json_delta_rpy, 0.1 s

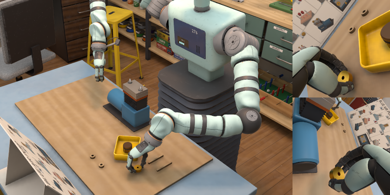R 430 -198 938, 0 0 -100, 69 72 0, 21, tips 13 23 104, 18 57 105, 3 57 105. L 573 240 826, 1 0 -100, -98 19 -1, 21, tips 13 -22 104, 17 -55 105, 3 -56 105. Base. Camera 1161 1010 1767, -53 -65 -55, -78 63 1

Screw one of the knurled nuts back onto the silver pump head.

{"right": {"position": {"x": 0.9, "y": 1.5, "z": 6.9}, "rotation": {"roll": -0.1, "pitch": -0.1, "yaw": 2.9}, "grip": 0.08}, "left": {"position": {"x": -0.2, "y": 0.3, "z": 0.1}, "grip": 0.08}}
